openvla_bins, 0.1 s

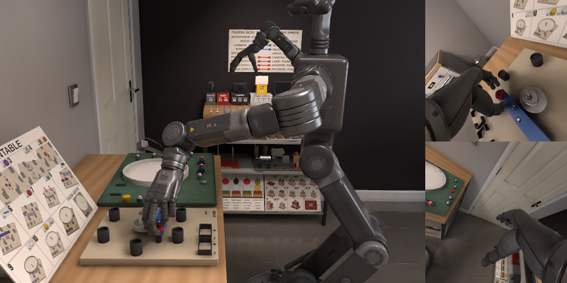R 149 -319 1690, -1 96 28, -97 -8 23, 96, tips 15 -12 123, 21 106 124, 4 106 125, -13 107 122, -28 104 102. L -134 204 899, -1 96 28, 32 -27 91, 41, tips 16 -19 124, 24 -75 125, 6 -74 125, -10 -40 66, -21 -39 59. Base. Camera 524, 1 -96 -28

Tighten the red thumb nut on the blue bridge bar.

128 128 128 128 128 128 255 128 128 128 128 128 128 128 128 128 128 128 128 128 128 128 128 128 128 129 105 121 108 128 128 128 128 128 128 128 128 128 128 128 128 128 128 128 128 128 128
